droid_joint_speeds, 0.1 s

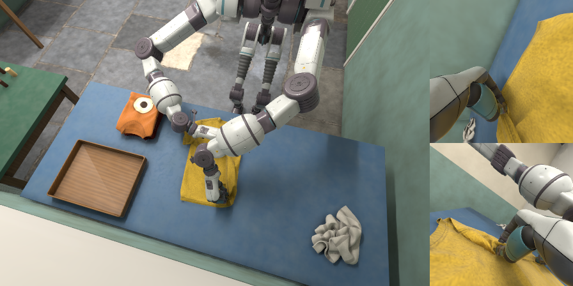R joints 82 53 -66 100 142 -36 -82, 696 -66 33, 11 64 -76, 15 75 65, 0, tips 23 48 152, 27 68 154, 9 56 79. L joints 125 1 -118 59 57 -80 61, 945 -2 25, -4 57 -82, -100 -8 0, 0, tips 23 -47 151, 25 -68 153, 9 -56 78. Torso joints 353. Base. Camera 1121 14 1053, -38 -12 -92, -25 97 -2

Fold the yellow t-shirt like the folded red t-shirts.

[0.00, 0.00, 0.00, 0.00, 0.00, 0.00, 0.00, 1.00, 0.000, 0.000, 0.000, 0.000, 0.000, 0.000, 0.000, 0.000, 0.000, -0.01, -0.01, 0.01, -0.06, 0.00, 0.02, -0.05, 1.00, 0.000, 0.000, 0.000, 0.000, -0.009, 0.010, 0.000, 0.000, 0.000, 0.000, 0.000, 0.000, 0.00]
